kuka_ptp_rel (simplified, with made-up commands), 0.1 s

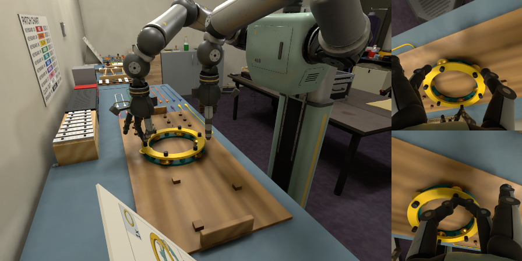R joints 109 -6 -127 60 -64 36 -130, 631 7 891, 0 0 -100, 31 -95 0, 0, tips 0 -5 144, 23 87 142, 0 6 146, -23 87 141. L joints 120 23 -114 120 -65 18 67, 428 76 922, -2 -3 -100, 47 88 -3, 100, tips 0 60 145, 23 -103 129, 0 -58 147, -23 -102 129. Torso joints 660. Base. Camera 769 685 1239, -39 -81 -43, -90 44 0

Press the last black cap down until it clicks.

R: PTP_REL {A1 0.37, A2 0.10, A3 0.15, A4 0.25, A5 -0.18, A6 0.13, A7 0.02}
R: GRIP(0.4)
L: PTP_REL {A1 0.03, A2 0.01, A3 0.04, A4 0.11, A5 -0.01, A6 -0.03, A7 0.10}
L: GRIP(100.6)
